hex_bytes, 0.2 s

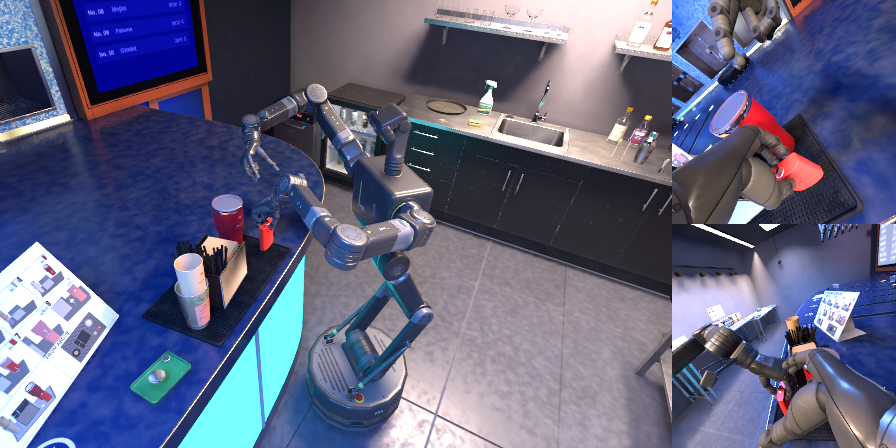R -199 677 1209, 65 57 -49, -53 -12 -84, 93, tips 15 -7 124, 23 100 125, 7 101 126, -10 40 66, -21 39 60. L -182 818 1089, 0 100 0, 94 0 -34, 16, tips 13 -29 124, 23 -60 125, 1 -60 124, -10 -43 55, -22 -42 51. Base. Camera 948, 4 59 81, 100 -7 0

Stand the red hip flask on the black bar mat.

800800800800800800091800800800800800800800800800800800800800800800804801807800800800FCF800800800800800800800800800800800800800800800800800800
